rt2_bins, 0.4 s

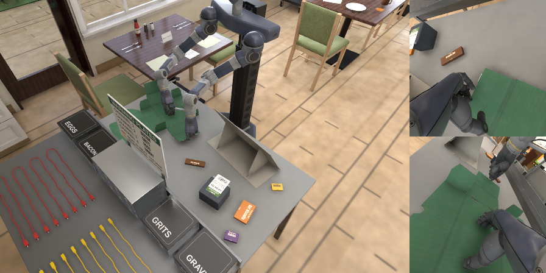R 544 -22 796, 1 1 -100, 27 96 1, 83, tips 15 -4 124, 21 93 126, 4 94 125, -13 97 122, -28 96 107. L 579 248 821, -21 -30 -93, -53 -76 36, 34, tips 15 -15 108, 15 -85 110, 6 -44 74, -10 -41 66, -22 -39 60. Base. Camera 1174 1198 2035, -40 -53 -75, -80 60 0

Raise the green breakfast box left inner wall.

0 128 128 128 128 128 128 40 128 128 128 128 128 128 128 128 128 128 128 128 128 128 128 126 106 148 128 128 128 176 128 128 128 128 131 127 128 128 128 128 128 128 128 128 128 128 128 128
